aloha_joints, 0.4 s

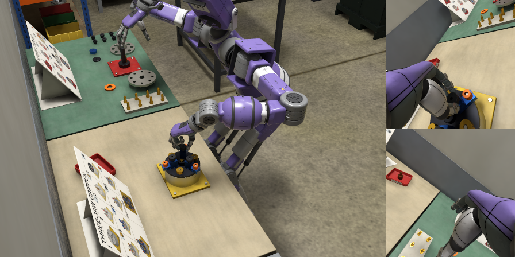R joints 133 49 -54 126 -94 113 -109, 421 -156 333, 0 0 -100, 100 0 0, 96, tips 15 -12 123, 21 106 124, 4 106 125, -13 107 122. L joints 132 94 -99 119 104 -58 -23, 424 326 123, 0 0 -100, -71 70 0, 17, tips 16 -30 124, 23 -64 125, 5 -61 125, -10 -43 55. Torso joints 366. Base. Camera 888 1447 1211, -32 -70 -64, -90 43 -2
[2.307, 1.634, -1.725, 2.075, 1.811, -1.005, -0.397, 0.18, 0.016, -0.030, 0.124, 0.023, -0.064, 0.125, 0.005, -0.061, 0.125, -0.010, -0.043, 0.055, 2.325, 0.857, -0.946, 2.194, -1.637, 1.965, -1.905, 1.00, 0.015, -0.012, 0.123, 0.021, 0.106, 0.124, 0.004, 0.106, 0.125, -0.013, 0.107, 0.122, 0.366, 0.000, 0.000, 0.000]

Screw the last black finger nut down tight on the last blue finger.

[2.350, 1.353, -1.828, 1.690, 2.257, -1.429, -1.425, 0.02, 0.018, -0.063, 0.110, 0.021, -0.043, 0.117, 0.006, -0.048, 0.118, -0.010, -0.043, 0.055, 2.320, 0.856, -0.941, 2.196, -1.639, 1.967, -1.905, 1.00, 0.015, -0.012, 0.123, 0.021, 0.106, 0.124, 0.004, 0.106, 0.125, -0.013, 0.107, 0.122, 0.366, 0.000, 0.000, 0.000]
